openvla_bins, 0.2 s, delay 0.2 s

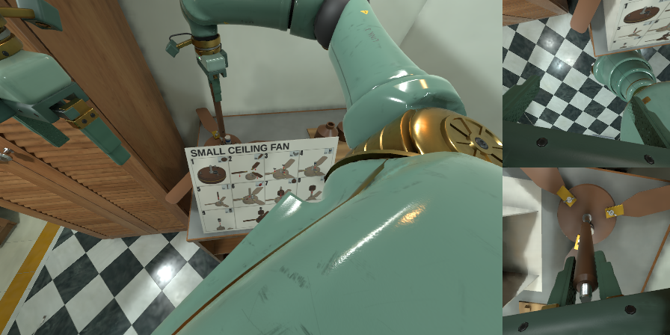R -110 -228 525, 0 58 81, -46 -72 52, 23. L -247 -32 251, 0 58 81, 96 24 -17, 110. Base. Head -46 54. Camera 1394, 0 -58 -81

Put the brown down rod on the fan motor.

128 128 128 128 128 128 0 128 128 128 128 128 128 255 128 128 128 128 128
